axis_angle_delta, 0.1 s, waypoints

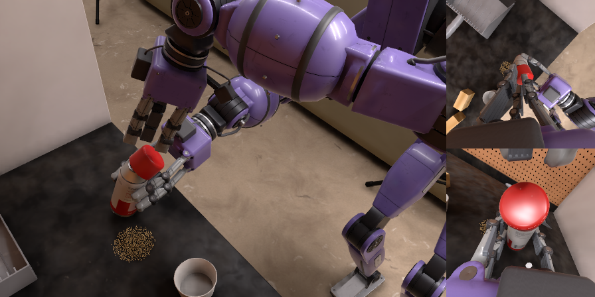R 702 -312 937, 98 6 -19, 11 -96 26, 53. L 667 -284 1065, 33 -23 -91, -60 -80 -1, 5. Camera 913 210 1577, -45 -54 -71, -77 64 0

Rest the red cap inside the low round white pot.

right position: 0.0 0.0 0.0; rotation: -0.20 0.56 -0.81 0.2; gripper: 4.4
left position: -0.8 0.0 -1.0; rotation: -0.43 -0.74 0.52 11.0; gripper: 6.3
